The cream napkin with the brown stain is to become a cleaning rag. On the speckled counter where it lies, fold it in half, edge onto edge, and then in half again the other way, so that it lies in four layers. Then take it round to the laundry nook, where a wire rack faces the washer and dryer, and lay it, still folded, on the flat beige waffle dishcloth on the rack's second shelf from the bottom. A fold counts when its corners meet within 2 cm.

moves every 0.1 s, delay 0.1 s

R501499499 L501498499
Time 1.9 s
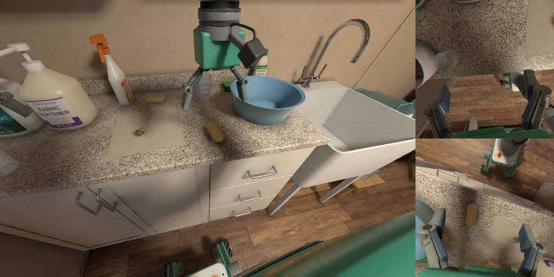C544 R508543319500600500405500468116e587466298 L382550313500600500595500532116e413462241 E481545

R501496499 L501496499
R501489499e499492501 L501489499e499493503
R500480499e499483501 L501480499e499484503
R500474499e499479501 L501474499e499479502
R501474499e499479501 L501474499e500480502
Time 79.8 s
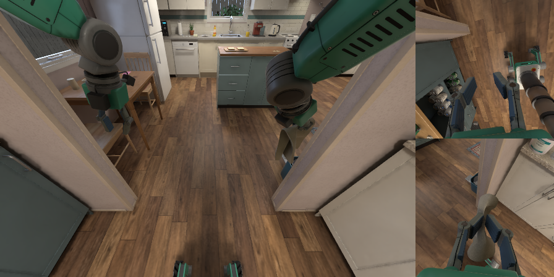C542 R573564334560572535549500413004e568461266 L438564330480598500598520499034e430460265 E500542

B552499500
B554499500
B557499499
B561499499
B563499500
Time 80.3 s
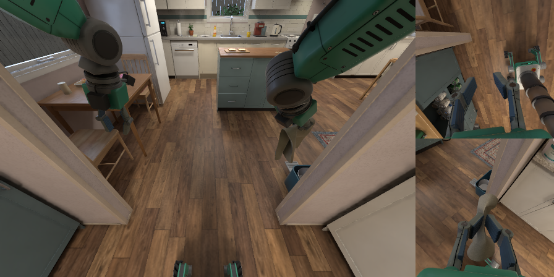C542 R573564334560572534549500413004e568461266 L438564330480598500598520499034e430460265 E500542

B565499500
B567499499
B570498499
B572498500
B572499500
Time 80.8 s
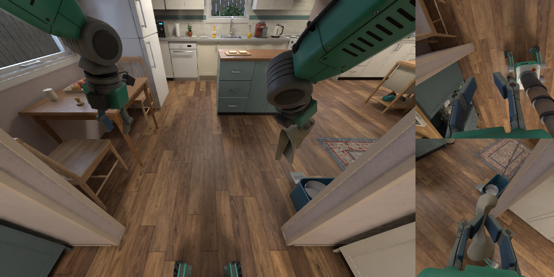C542 R573564334560572535549501413004e568461266 L438564330480598500598520499034e430460265 E500542

B573499499
B575499499
B575499500
B576498500
B575498499
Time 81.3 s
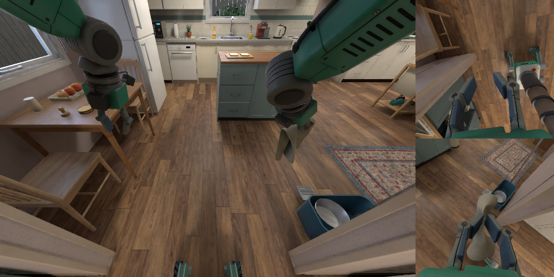C542 R573564334560572535549501413004e568461266 L438564330480598500598520499034e430460265 E500542

B575499499
B575499500
B574498500
B573498499
B572499499
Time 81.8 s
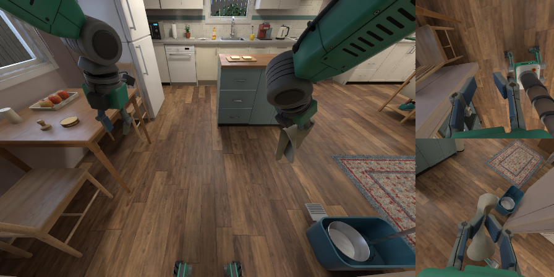C542 R573564334560572534549500413004e568461265 L438564330480598500598520499034e430460264 E500542

B570499500
B568499500
B566499499
B564499499
B561499500
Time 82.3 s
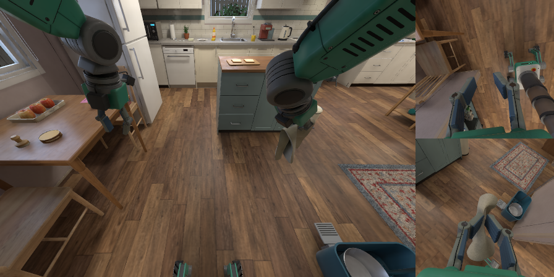C542 R573564333560572534549500413004e568461265 L438564330480598500598520499034e430460264 E500542

B559499500
B556499500
B553499500
B549499499
B545499499
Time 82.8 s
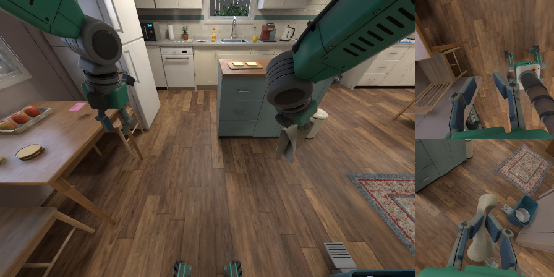C542 R573564333560572534549500413004e568461265 L438564330480598500598520499034e430460264 E500542

B542499500
B538499500
B534499500
B530500500
B526500500
